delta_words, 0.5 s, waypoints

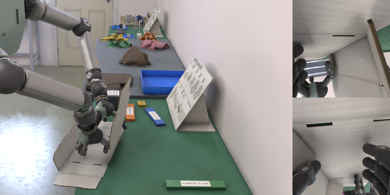R -174 716 1325, 8 85 53, -99 1 14, 65, tips 0 -41 145, 23 41 147, 0 41 146, -23 41 146. L -132 710 1497, 29 50 -81, 95 -20 22, 111, tips 0 66 145, 23 -65 146, 0 -63 147, -23 -62 147. Base. Camera 758, 1 35 94, 100 -4 0

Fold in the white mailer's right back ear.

R left 12 near 10 tipaway 0 open 1t500499500i500500500m500500500r500500500 L left 3 down 6 away 1 tipaway 1 tipright 1 close 16t500495501i500506502m500500500r500500500 B500500500
